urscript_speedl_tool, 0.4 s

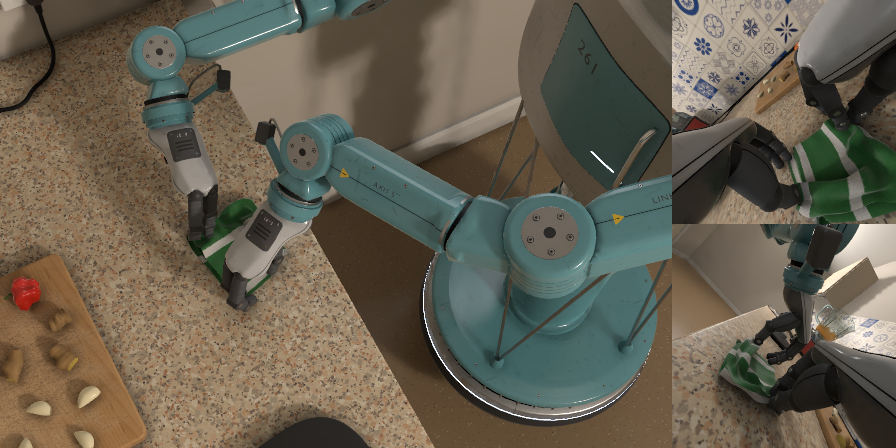R -121 1171 567, 3 90 -44, 34 -42 -84, 0, tips 15 39 126, 22 51 126, 3 49 126. L -48 1179 498, 4 100 -6, 64 2 77, 33, tips 13 -23 124, 21 -71 125, 4 -71 125. Camera 2094, 4 90 44, 100 -4 0

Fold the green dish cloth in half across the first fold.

speedl(in_tool([0.000, 0.000, 0.000, 0.00, 0.00, 0.00]), a=5) # right
rq_move(254) # right
set_thumb([0.000, 0.000, 0.000]) # right
set_index([0.000, 0.000, 0.000]) # right
set_middle([0.000, 0.000, 0.000]) # right
speedl(in_tool([0.020, 0.006, -0.002, 0.00, 0.00, 0.04]), a=5) # left
rq_move(162) # left
set_thumb([0.003, 0.001, -0.001]) # left
set_index([0.000, 0.000, 0.000]) # left
set_middle([0.000, 0.000, 0.000]) # left
